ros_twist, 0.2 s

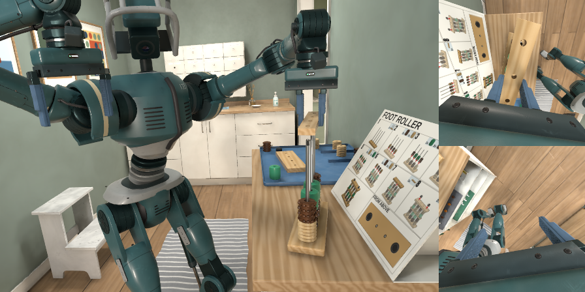R 259 -326 345, 0 0 -100, 0 -100 0, 110. L 541 79 283, 0 0 -100, -94 -35 0, 33. Base. Camera 841 -560 408, -66 71 -25, 74 67 -7

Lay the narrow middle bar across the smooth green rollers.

right_twist: {linear: {x: 0.000, y: 0.000, z: 0.000}, angular: {x: 0.00, y: 0.00, z: 0.00}}
right_gripper: {position: 0.110}
left_twist: {linear: {x: -0.001, y: -0.001, z: -0.033}, angular: {x: 0.00, y: 0.00, z: 0.00}}
left_gripper: {position: 0.000}
cmd_vel: {linear: {x: 0.000, y: 0.000}, angular: {z: 0.00}}
